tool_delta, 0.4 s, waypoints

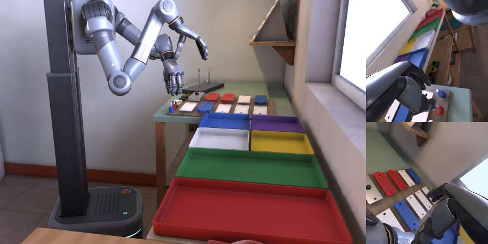R 30 156 1525, 0 100 0, 99 0 13, 96, tips 17 -13 122, 29 106 124, 6 107 125, -18 107 121. L -47 300 1508, 0 100 1, -51 -1 86, 31, tips 17 -23 124, 26 -71 124, 6 -71 124, -13 -40 67. Base. Camera 1198, 0 28 96, 100 0 0

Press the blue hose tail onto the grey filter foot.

R501500500 L512488522501500500501t500500500i500500500m500500500r500501499 B500500500
